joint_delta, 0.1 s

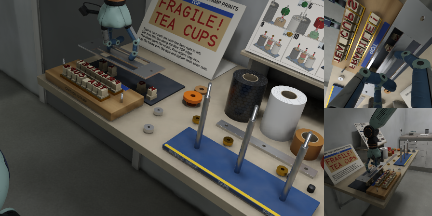R joints -4 17 108 -3 45 5, 443 24 106, 1 -3 -100, 100 2 1, 71, tips 0 28 102, 45 25 147, -45 25 147. Torso joints 230. Base. Camera -232 -695 589, 66 50 -56, 66 -74 11

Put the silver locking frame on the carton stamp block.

R489439601484467524484t500500500i481497498m519497498
